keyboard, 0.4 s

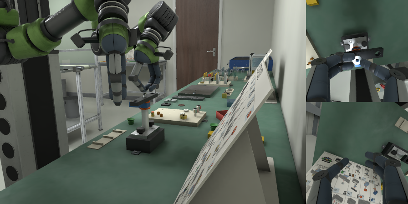R -78 102 515, 0 100 0, -12 0 99, 38, tips 0 -28 145, 12 27 147, -12 27 147. L -27 140 745, -7 100 -2, -61 -6 -79, 11, tips 0 15 129, 12 -13 131, -12 -14 131. Base. Camera 313, -1 23 97, 100 3 0

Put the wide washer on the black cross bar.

L> a1 f7 w1 x11
